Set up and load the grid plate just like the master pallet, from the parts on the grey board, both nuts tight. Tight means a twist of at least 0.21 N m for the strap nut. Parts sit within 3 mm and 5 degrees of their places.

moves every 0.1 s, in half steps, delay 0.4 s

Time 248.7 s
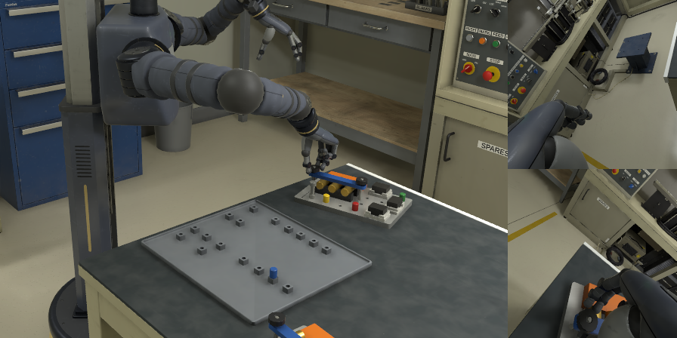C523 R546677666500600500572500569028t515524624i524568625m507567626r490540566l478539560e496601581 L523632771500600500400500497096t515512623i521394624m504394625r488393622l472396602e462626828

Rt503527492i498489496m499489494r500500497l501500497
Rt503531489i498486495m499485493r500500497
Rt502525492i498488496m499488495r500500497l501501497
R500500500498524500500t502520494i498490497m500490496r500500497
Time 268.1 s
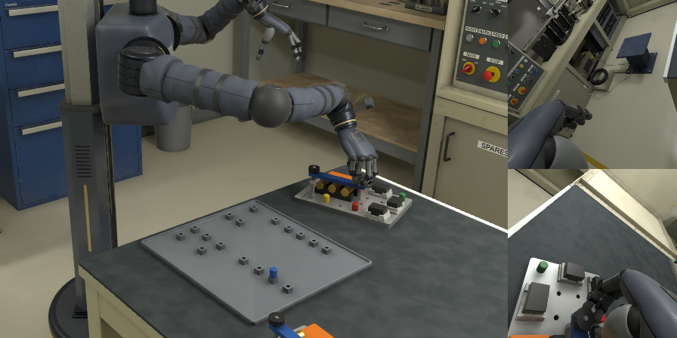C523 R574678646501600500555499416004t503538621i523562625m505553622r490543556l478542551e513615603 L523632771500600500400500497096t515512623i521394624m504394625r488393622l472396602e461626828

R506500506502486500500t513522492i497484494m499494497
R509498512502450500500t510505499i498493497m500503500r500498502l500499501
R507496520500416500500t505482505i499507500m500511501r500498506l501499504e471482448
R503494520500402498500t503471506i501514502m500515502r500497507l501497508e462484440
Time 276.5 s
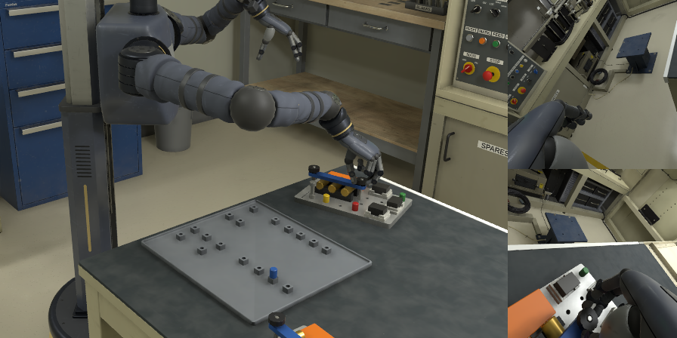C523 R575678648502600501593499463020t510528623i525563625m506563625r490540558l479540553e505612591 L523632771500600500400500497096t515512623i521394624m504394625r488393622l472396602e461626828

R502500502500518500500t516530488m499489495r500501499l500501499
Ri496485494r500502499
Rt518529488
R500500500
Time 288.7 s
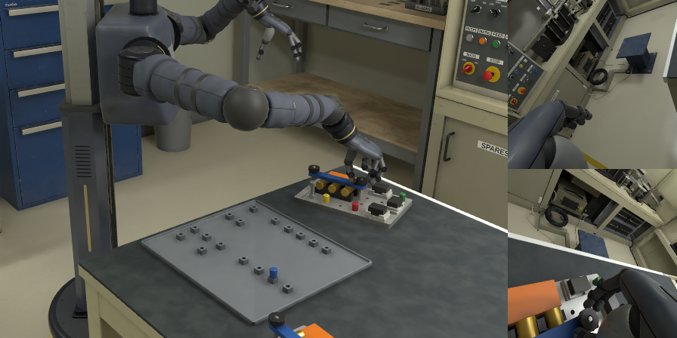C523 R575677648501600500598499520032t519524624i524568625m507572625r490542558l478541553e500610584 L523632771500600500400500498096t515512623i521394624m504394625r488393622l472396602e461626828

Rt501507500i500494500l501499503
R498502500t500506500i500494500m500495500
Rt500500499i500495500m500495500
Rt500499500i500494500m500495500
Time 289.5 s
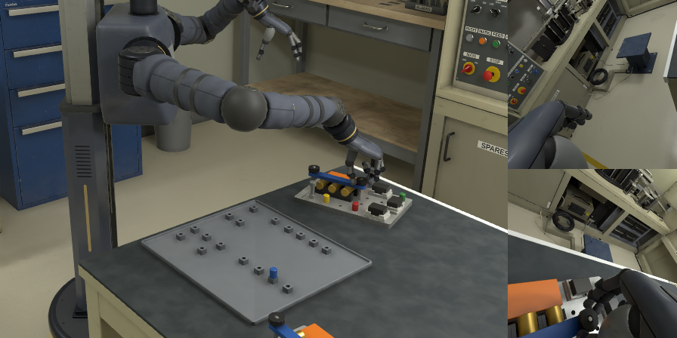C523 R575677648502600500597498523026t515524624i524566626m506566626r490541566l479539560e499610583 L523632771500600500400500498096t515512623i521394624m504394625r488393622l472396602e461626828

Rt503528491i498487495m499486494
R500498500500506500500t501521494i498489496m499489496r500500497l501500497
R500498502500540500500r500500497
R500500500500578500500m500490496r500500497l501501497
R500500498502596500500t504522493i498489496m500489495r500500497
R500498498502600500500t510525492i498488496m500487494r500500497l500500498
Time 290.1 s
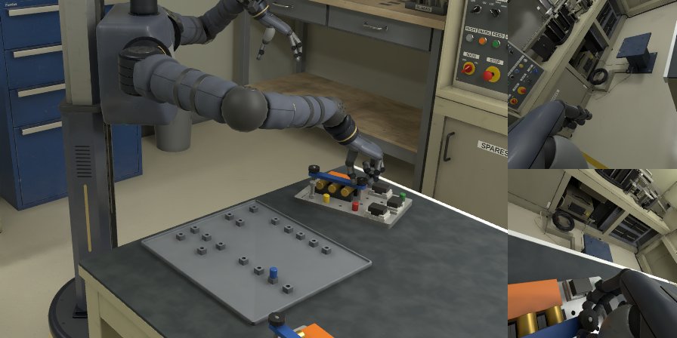C523 R575678648502600500597498523022t515526624i524563625m506563625r490541564l479539558e499610583 L523632771500600500400500497096t515512623i521394624m504394625r488393622l472396602e461626828

R500498498500600500500t516527491i497487495m499484493l500500498
R498498504502592500500t518528490i497485494r500501497l500500498e544512574
R500498508500556500500m500489495l500501498
R503498510500520500500t519525491i497483494m500494497
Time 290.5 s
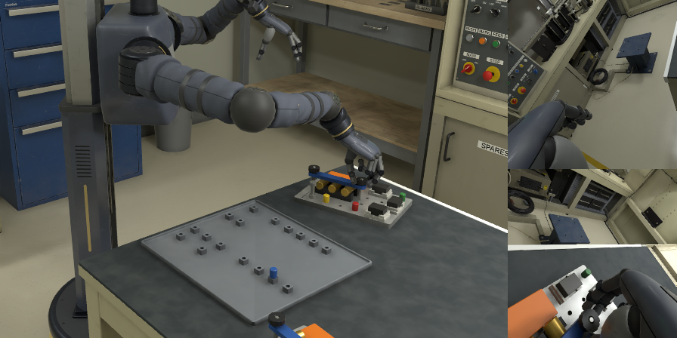C523 R575678648502600501597499475020t505528623i524562625m506564625r490541560l479540555e504613589 L523632771500600500400500497096t515512623i521394624m504394625r488393622l472396602e461626828

hold
R507496512t520524491r499501499l500501499 L500500502
Rt519523491i497481493m500497499
R502500502500500500500 B500500500
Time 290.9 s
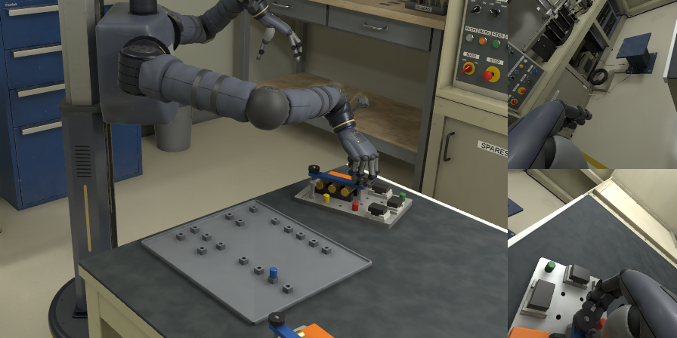C523 R574678646502600500563499423012t505532622i524562625m506557623r490541557l479540552e511616601 L523632771500600500400500498096t515512623i521394624m504394625r488393622l472396602e461625828

Rt520523490i497481492r500501500
Rt518522491i497483493m500496498
hold
Rt512519493i497485494m500499499
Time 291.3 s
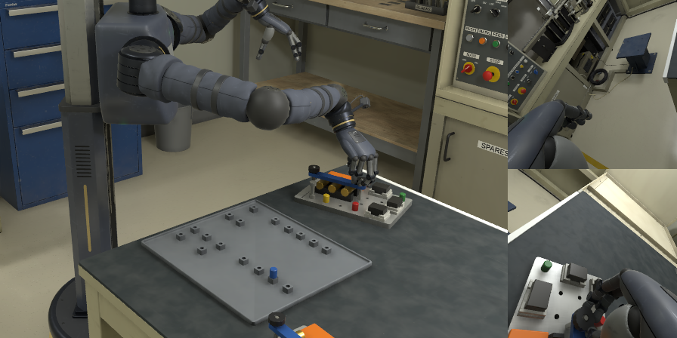C523 R574678646502600499561499421010t507533622i524563625m505554621r490542556l478541551e512616602 L523632770500600500400500498096t515512623i521394624m504394625r488393622l472396602e461625828

R511498511502488500500t506508498i499493498m500501500 L502502502
R515498515502474500500t500499500i501500500m500502501
R513496515502452500500t501498500i501501500m500503501
R511496515502428498500t501498500i500502500m500505501
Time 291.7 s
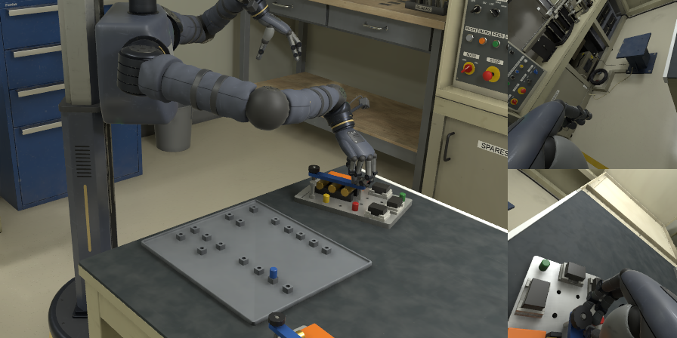C523 R573678646501600499561498421008t510534622i523562625m505550620r490543556l478541551e511616601 L523632771500600500400500498096t515512623i521394624m504394625r488393622l472396602e461625828

R511498513502416498500t501497500i500503500m500507502e465486446
R509498514502414500500t503491501i500507500m501516504r500498503l500500502e463484448
R507496514500414498500t505491501i500508499m501521506r500497504l500499503e465490456
R505496516500416498500t504494501i500504499m502526506r500498506l501498506e470490464
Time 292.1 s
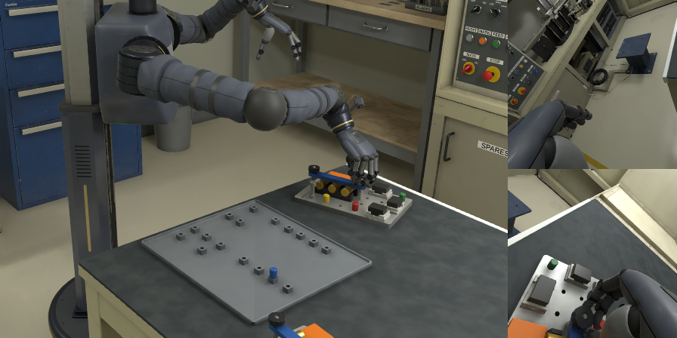C523 R573678646501600499579499439012t509531622i524566626m505550619r490543556l478541551e507615594 L523632770500600500400500498096t515512623i521394624m504394625r488393622l472396602e461625828

R502498506500444500500t503498501i500499500m502516503
R500498498502478498500i500498500m500503501r500499503l500500503
R498498494m500496500r500500502l500500502 L500498496
Rr500500502l500500502
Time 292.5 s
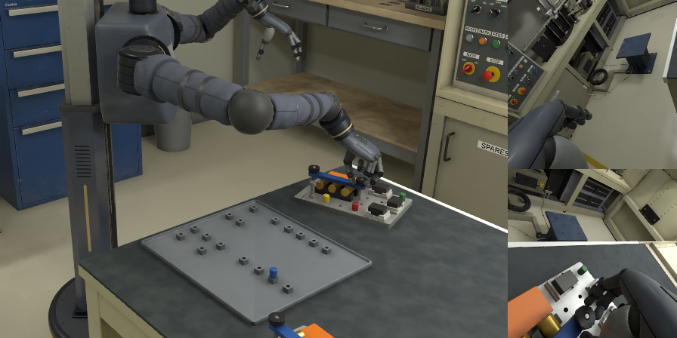C523 R575678647501600500599499490030t512523623i524573625m506564623r490541559l478541553e502613586 L523632771500600500400500498096t515512623i521394624m504394625r488393622l472396602e460625828

Rt500502501i500499501r500501503
Rt500504500i500497500m500495500
R498500496t500504500i500496500
R498500498500510500500t500505500i500495500m500495500 L498500502
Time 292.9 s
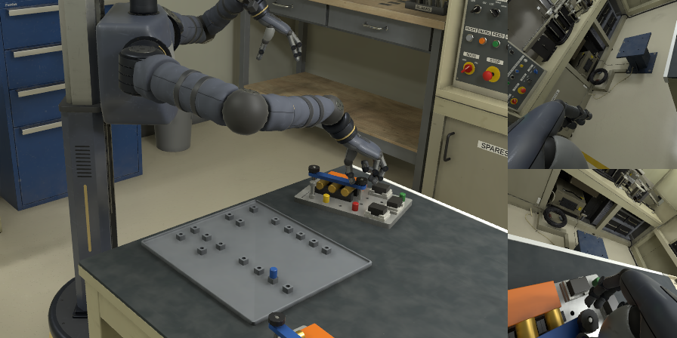C523 R575677648502600500599498515037t515521624i524572625m507574625r490540564l478540558e499612583 L523632771500600500400500498096t515512623i521394624m504394625r488393622l472396602e461625828

R498500500500524500500t500504500i500496500m500495500
R500500502500530500500t500504500i500495500m500495500
R500500502500530500500t500499500i500500499m500495500
R500500500500520500500t501499500i500501500m500497500
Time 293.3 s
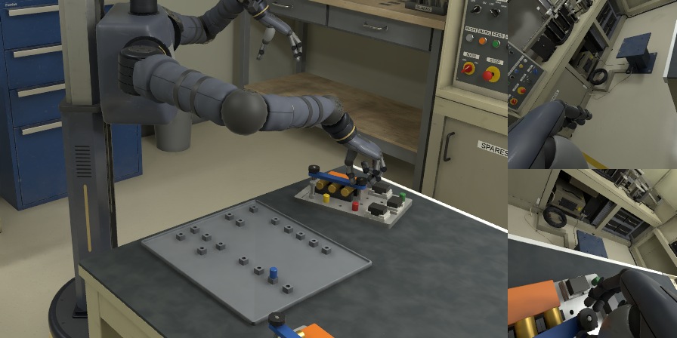C523 R575677648502600500599498515030t515524624i524569625m507570625r490540566l478540559e498612583 L523632771500600500400500498096t515512623i521394624m504394625r488393622l472396602e461625828

R500502500500508500500t502509498i499496499m499497498r500500499
R498500500t503518495i499491498m499494497r500500497l501500498
Rt503517496
R500500500t503516496i499491498m500494498r500500497l501500497
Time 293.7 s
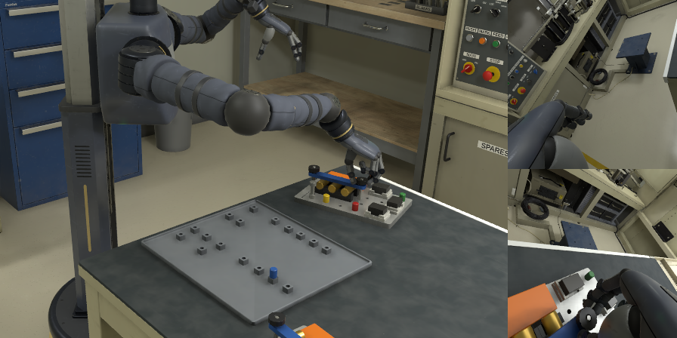C523 R574677648502600500600498494025t513526625i524566626m507565626r490540566l478540559e501613585 L523632771500600500400500498096t515512623i521394624m504394625r488393622l472396602e460625828

R500500502500512500500t503516496i498490498r500500497
R500500502502526500500t503517495m500493497r500500497l500500498e513498515
R502500502502522500500t503518495i498490497m500492497r500500497l500500498
R500500502500510500500t505520494i498489497r500500497l500500498 L500500500
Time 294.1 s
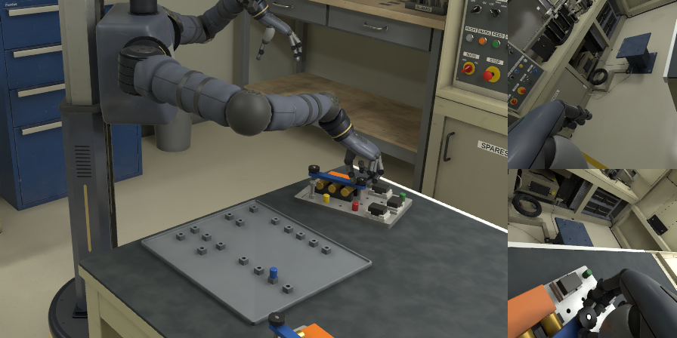C523 R574677647502600500600498491022t514528624i524566625m506564625r490540564l479540558e501613585 L523632771500600500400500498096t515512623i521394624m504394625r488393622l472396602e460625828

Rt506523493i498488496m499490496l500501498
Rr500501497l500501498
Rl500501498
R500500500500512502500m500490496
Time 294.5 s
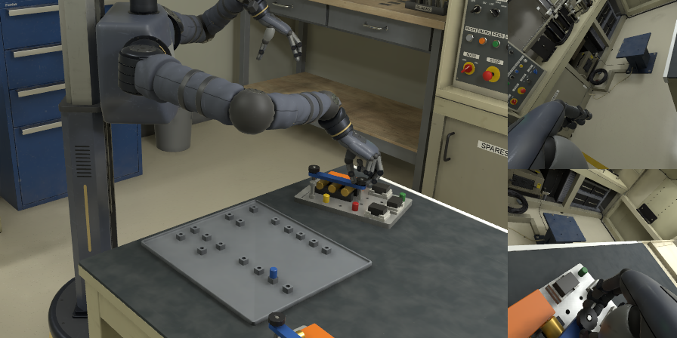C523 R574677648502600501598498478022t512528624i524565626m506564625r490540561l479540555e503613588 L523632771500600500400500498096t515512623i521394624m504394625r488393622l472396602e460625828

R500500500500526502500t507522493r499501499l500501499
R500500500500524500500
hold
Rt508523493r500502499
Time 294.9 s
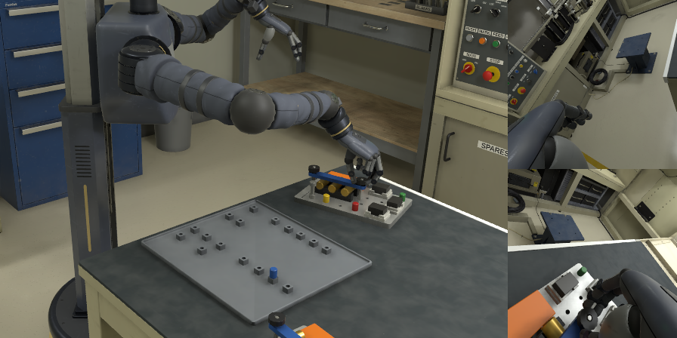C523 R574677648502600501597498477021t512528624i524565625m506564625r490541557l478541552e503613588 L523632771500600500400500498096t515512623i521394624m504394625r488393622l472396602e460625828

hold
R500500502500502500500
R502500502500514500500
R502500502500526500500t509523493
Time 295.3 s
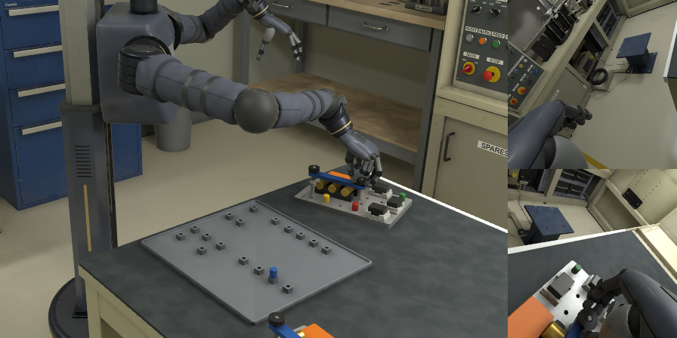C523 R574677648502600500593498464021t511528624i524565625m506564625r490542556l478542551e505614590 L523632771500600500400500498096t515512623i521394624m504394625r488393622l472396602e460625828

R502500502500522500500
hold
R500500502t512523493
hold
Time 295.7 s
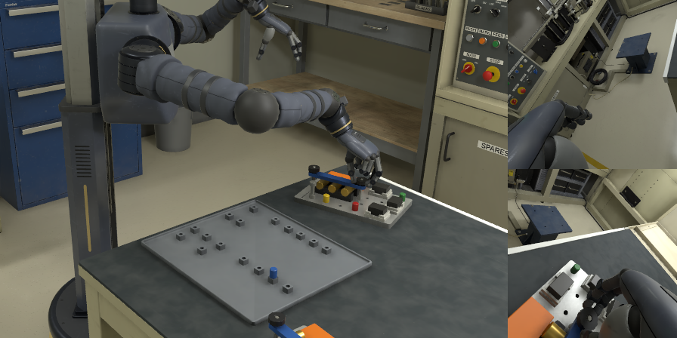C523 R574677648502600500592498460021t511528624i524565625m506564625r490543556l478542551e505614591 L523632771500600500400500498096t515512623i521394624m504394625r488393622l472396602e460625828

R500500502500502500500
R502500502500514500500
R502500504502528500500e515500523
R502500506502522500500
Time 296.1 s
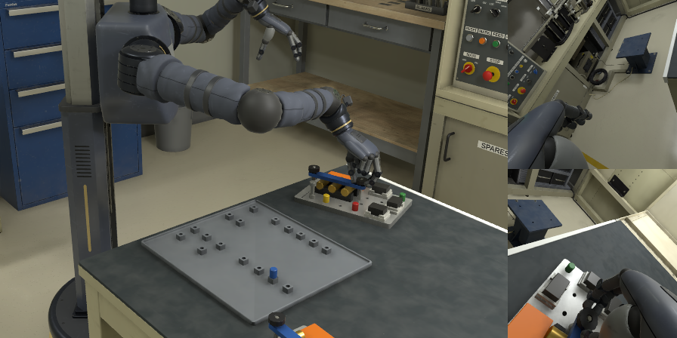C523 R574677648502600500588498452021t510528624i524564625m506564625r490543556l478542551e507615593 L523632771500600500400500498096t515512623i521394624m504394625r488393622l472396602e460625828

R504500504500510500500t512523492
hold
hold
R504500506500516500500t513523492
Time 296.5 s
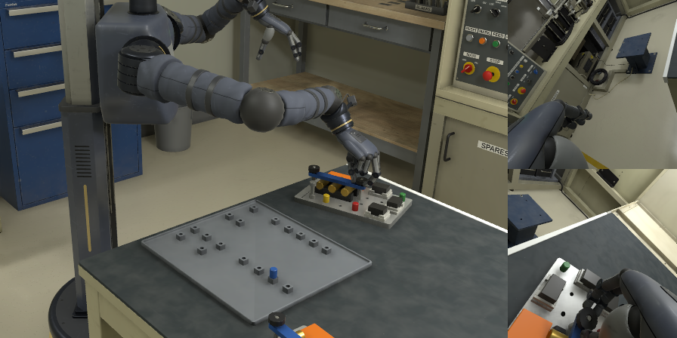C523 R574677648502600501581499441020t511528624i524564625m506563625r490543556l478542551e508615596 L523632771500600500400500498096t515512623i521394624m504394625r488393622l472396602e460625828

R506500506502528500500
R506500506502520500500
R504500506500508500500
Rt514524492
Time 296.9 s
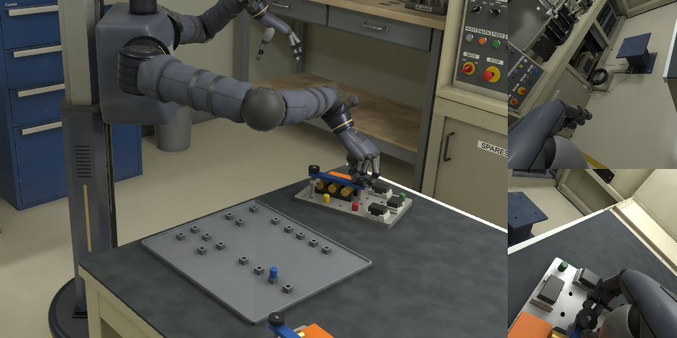C523 R574677648502600500579499438020t511528624i524564625m506563625r490543556l478542551e509615597 L523632771500600500400500498096t515512623i521394624m504394625r488393622l472396602e461625828

hold
R506500504500504498500
R506500504502516498500
R508500506502528500500t515524492
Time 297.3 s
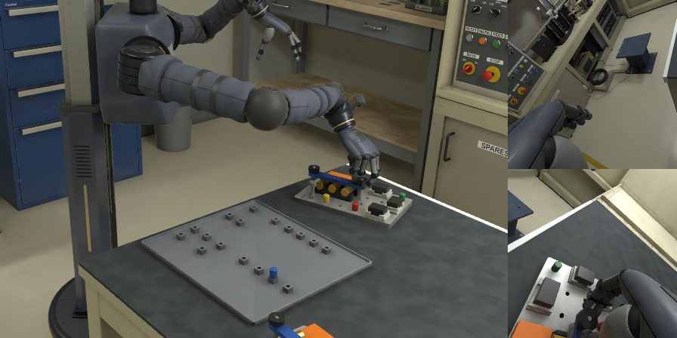C523 R574678648501600500571499429020t511528624i524564625m506563625r490543556l478542551e511616600 L523632771500600500400500498096t515512623i521394624m504394625r488393622l472396602e461625828

R508500506500520500500
hold
hold
Rt499520493m500489495
R502500502502504500500t495518494i498491497
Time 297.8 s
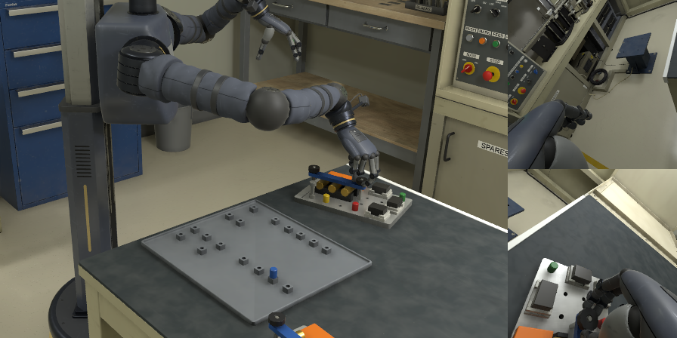C523 R575677648501600500561499421021t515528624i524563625m506564625r490543556l478542551e512617603 L523632771500600500400500498096t515512623i521394624m504394625r488393622l472396602e460625828

R502500500502516500500t494518494e505496510
R500500498500526500500
R498500498500520500500t494516495i499494498m500490497
Rt494514496i499495499m501491497
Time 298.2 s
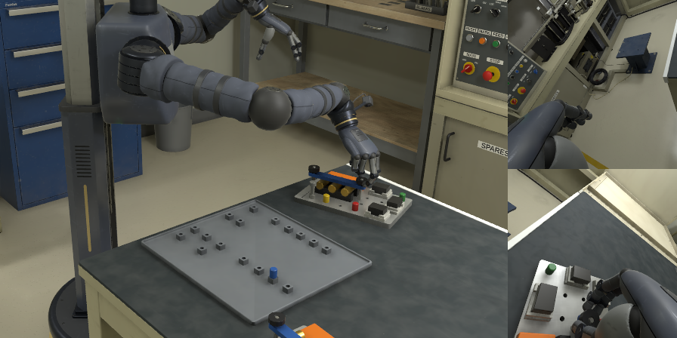C523 R575678648502600500560499420017t525531624i523562624m505564625r490543556l478542551e512617604 L523632771500600500400500498096t515512623i521394624m504394625r488393622l472396602e460625828

R498500498500502500500t494517495i499494498m500489496
Rt495519493m500488495
Rt496516495i499494498m500491496
Rt499505499i500498500m500497499
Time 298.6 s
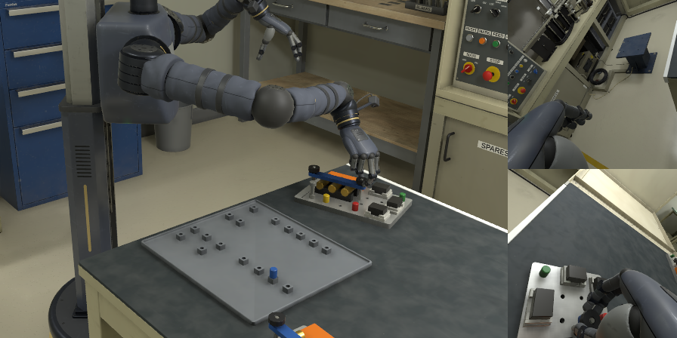C523 R575677648502600501549500413018t521530624i523562624m505565625r490543556l478542551e514617607 L523632771500600500400500498096t515512623i521394624m504394625r488393622l472396602e460625828

Rt500499500i500501500m500501500
Rt500498500i500502500m500502500
Rt500497500i500504500m500503500
Rt499496500i500504500m500504500
Rt496494500i500507500m500505500r500498504l501498502
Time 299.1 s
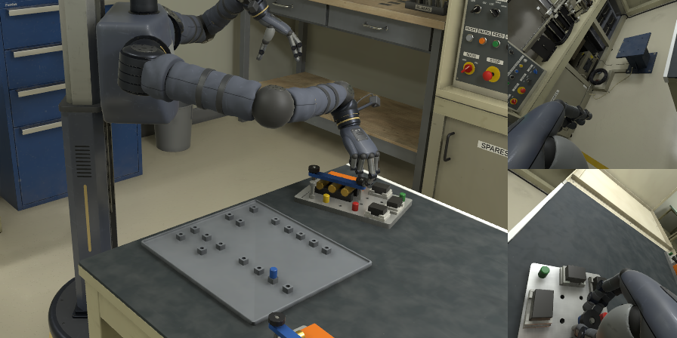C523 R575677648502600500548499412019t521529624i523562625m506566625r490543556l478542551e514617607 L523632771500600500400500498096t515512623i521394624m504394625r488393622l472396602e460625828

Rt495495500l500499503
Rt496497500m501502500r500498507l500498506
Rr500500504
R500498500500492500500t499500500r500500504l500500502
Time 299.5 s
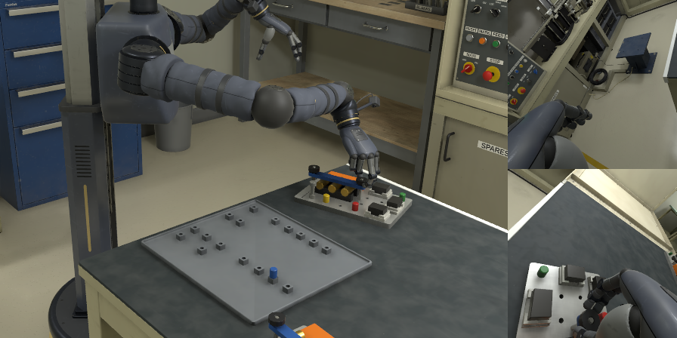C523 R575678648502600500548499412027t521526624i523566625m506569625r490543556l478542551e514617607 L523632771500600500400500498096t515512623i521394624m504394625r488393622l472396602e460625828

R498500498500458500500t499500500l501500502
R494500494498420500500r500500502
R494500494498402500500r500500502e455478420
R496500498500396500500t499500500l500500501
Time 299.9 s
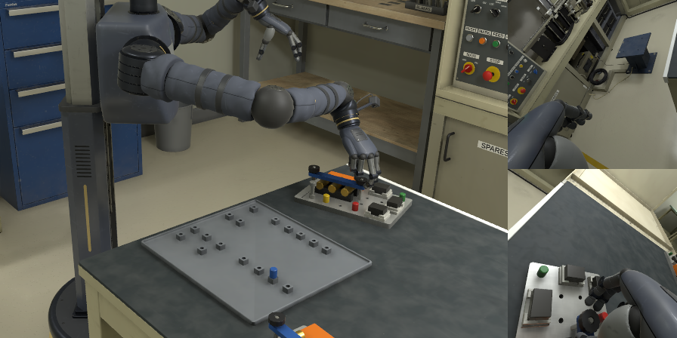C523 R575678648502600500548500412036t516521624i523572625m506573625r490541562l478539557e514617607 L523632771500600500400500498096t515512623i521394624m504394625r488393622l472396602e460625828

R498500502500394500500r500499501
R500500502498398498500e453488443
R500500500500420498500t499500500
R500500498502446498500
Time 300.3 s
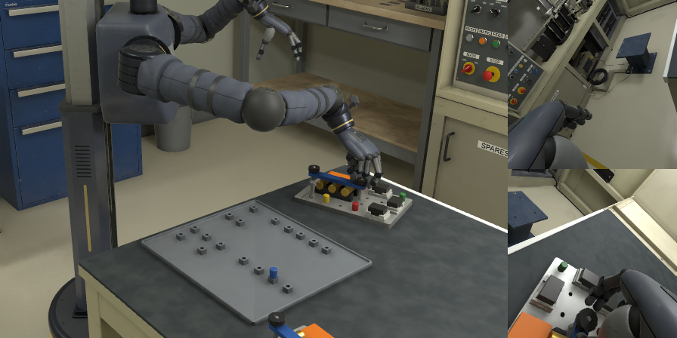C523 R574677647501600500585499447036t516521624i523572625m507573625r490541565l479539559e508614595 L523632771500600500400500498096t515512623i521394624m504394625r488393622l472396602e460625828

R502498498502472498500
hold
hold
hold
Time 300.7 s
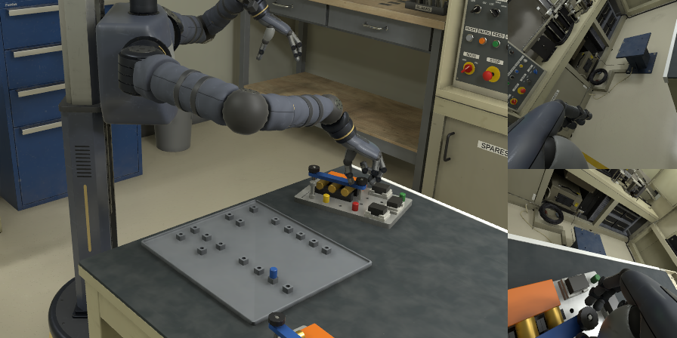C523 R574678648501600500599499517036t515521624i523572625m507573625r490540566l478539559e499612583 L523632771500600500400500498096t515512623i521394624m504394625r488393622l472396602e461625828

R500500502t500505500i501497500m500495500
R502500504
R502500504498500500500t500505500i500496500m500495500
Rt500499500i500496500m500495500
Rt500499500m500495500
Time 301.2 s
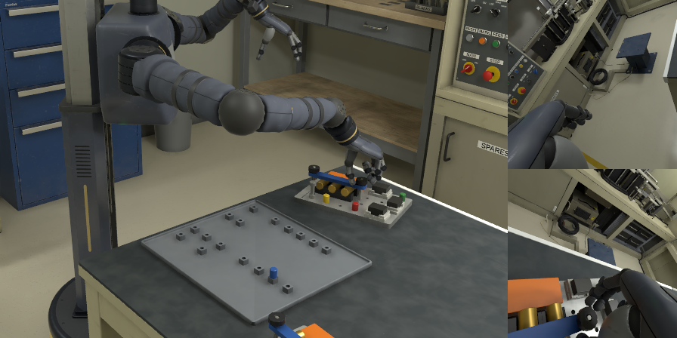C523 R574677648502600501596498529036t515521624i523572625m507572625r490540566l478539559e497612581 L523632771500600500400500498096t515512623i521394624m504394625r488393622l472396602e461625828

Ri500496501m500495500
R500500500500502500500m499500500
R500500500500514500500i500495500
R498500500502526500500
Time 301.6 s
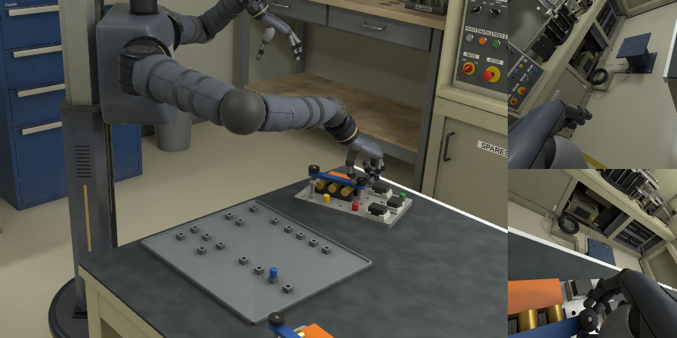C523 R575677648502600500596498529027t514524625i524566625m507566625r490540566l478539559e498612582 L523632771500600500400500498096t515512623i521394624m504394625r488393622l472396602e461625828

R498500500502530500500t501506499m500496499r500500499
R500500498500528500500t501508499i499496499m500495499r500500497l501500498e511498511
R500500498500518500500
Rt501507499r500500497l501500497
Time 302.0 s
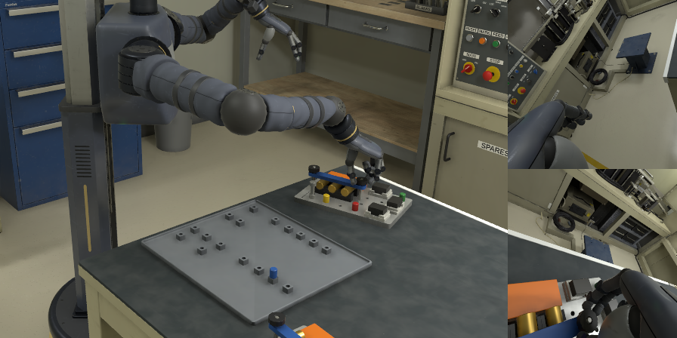C523 R575677648502600500598498522026t514523625i524563626m506565626r490540566l478539559e498612582 L523632771500600500400500498096t515512623i521394624m504394625r488393622l472396602e461625828

Rt502508498i499495498m500495498r500500497
Rt502509498r500500497l500500498
R500500498500502500500t502512497i498493498m500493497r500500497l500500498
R500500498500512502500t503519495i498490497m500490496r500500497l500501498
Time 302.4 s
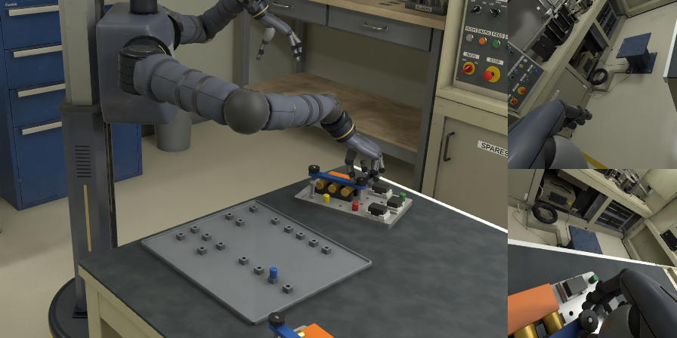C523 R575677648502600501600498505023t514525624i524563626m506564626r490540564l479539557e500612584 L523632771500600500400500498096t515512623i521394624m504394625r488393622l472396602e460625828

R500500498500522502500t503520495l500501498
R500500498500528500500r500501498l500501498
R500500498500526500500l500501498
R500500498500516500500t506519495r500501498
hold
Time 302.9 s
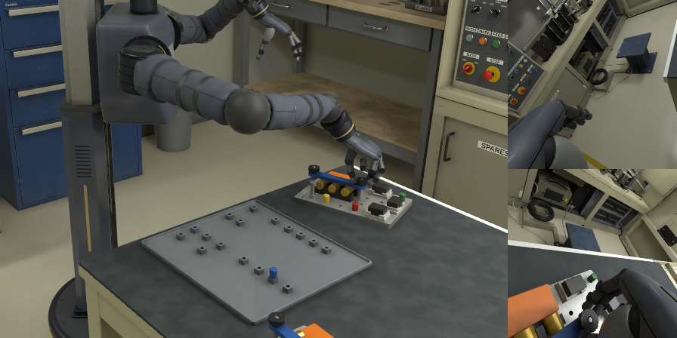C523 R575677648501600501600499499022t513526624i524562626m506564625r490540559l479540554e500612585 L523632771500600500400500498096t515512623i521394624m504394625r488393622l472396602e460625828

Rt509519495m499489496r499501499l500501499
hold
R500500498500504500500t509522493i497490496m499487494r500502499
R500500498500514500500t510524492i497489496m499486494
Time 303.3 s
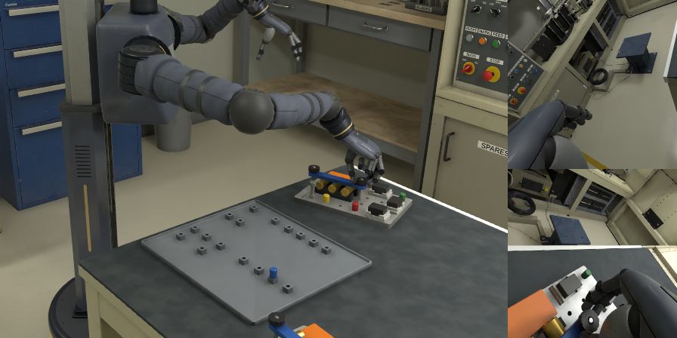C523 R575677648502600501599498485021t511526624i525561625m507564626r490541557l478541552e502613587 L523632771500600500400500498096t515512623i521394624m504394625r488393622l472396602e460625828

R500500496500522500500t510525492
R500500496500526500500t511525492i497488496
R500500496500528500500t513525492e515496519
R500500496500520500500
hold
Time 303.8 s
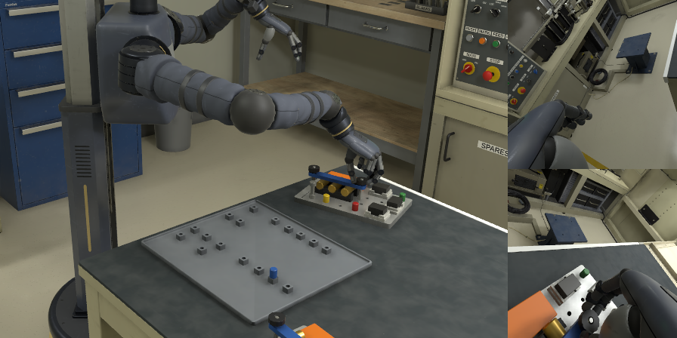C523 R575677649502600501598498479021t510527624i524561625m506564626r490543556l478542551e503614588 L523632771500600500400500498096t515512623i521394624m504394625r488393622l472396602e460625828

Rt501522492i498491496m499484493
Rt496518494
R498500498500500500500
Rt495518493i499492497
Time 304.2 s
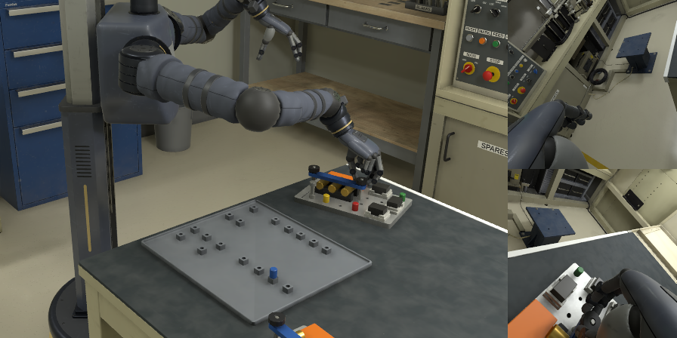C523 R575677649502600501593498464016t522531623i523558625m506564626r490543556l478542551e505613591 L523632771500600500400500498096t515512623i521394624m504394625r488393622l472396602e460625828

R498498496
Rt494519493i499493498
Rt496516495i499495498m500486494
R496498492t498507498i499498499m500494498
R495500488498500502500t501500500i500501500m500501500
R495500488t500498500i500502500m500502500
Rt499497500i500502500m500503500
Rt498497500i499502500m500503500
